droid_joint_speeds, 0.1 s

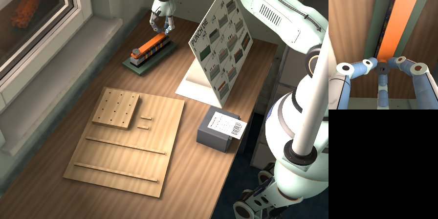R joints 6 68 46 1 63 5, 679 -71 94, -1 0 -100, 98 -19 -1, 23, tips 0 -20 147, 17 8 146, -17 9 146. Torso joints 322. Base. Camera -207 958 1149, 43 -50 -75, -75 -66 1

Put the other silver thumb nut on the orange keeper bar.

[0.00, 0.02, -0.04, -0.01, 0.03, 1.93, 0.95, 0.000, 0.000, 0.000, 0.000, 0.000, 0.000, 0.000, 0.000, 0.000, 0.000, 0.000, 0.000, 0.00]
